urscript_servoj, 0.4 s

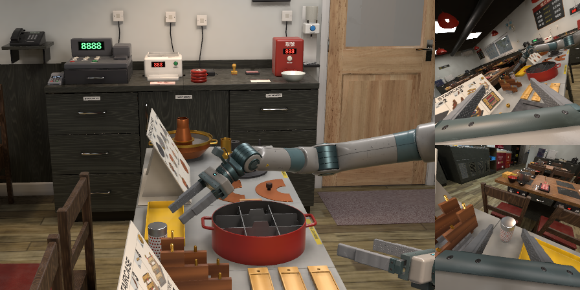R joints 71 16 -65 77 -133 50 23, 870 46 140, 68 49 -54, 58 -81 0, 80. L joints -33 36 73 137 118 -60 134, 360 444 265, 84 -53 -7, -53 -81 -24, 128. Torso joints 581. Base. Camera 398 1655 829, 21 -94 -28, -98 -21 0
servoj([1.2390, 0.2821, -1.1290, 1.3416, -2.3198, 0.8670, 0.4029]) # right
rq_move(96) # right
servoj([-0.5845, 0.6320, 1.2666, 2.3929, 2.0604, -1.0474, 2.3384]) # left
rq_move(0) # left
set_torso([0.581])
set_base([0.000, 0.000, 0.0000])

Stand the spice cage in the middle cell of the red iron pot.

servoj([1.2358, 0.2748, -1.1298, 1.3283, -2.3256, 0.8543, 0.3979]) # right
set_base([0.000, 0.000, 0.0001])
